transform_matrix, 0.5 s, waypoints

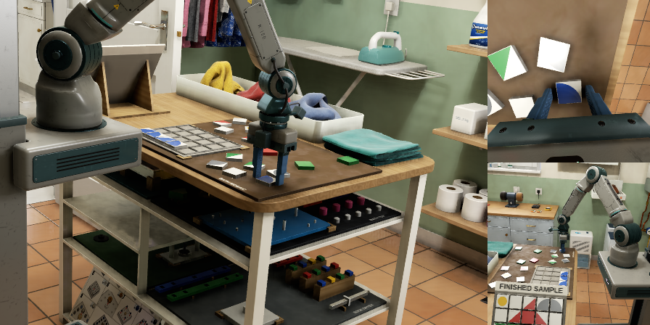R 377 -336 26, 0 0 -100, 3 -100 0, 57. Base. Camera -800 -1265 523, 72 62 -30, 67 -74 8
matrix: 1.000 0.028 0.002 0.377 0.028 -1.000 -0.001 -0.336 0.002 0.001 -1.000 0.026; gripper: 0.057
base: 0.000 0.000 0.000

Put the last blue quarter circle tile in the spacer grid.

matrix: 0.999 0.033 0.002 0.377 0.033 -0.999 -0.001 -0.335 0.002 0.001 -1.000 0.030; gripper: 0.036
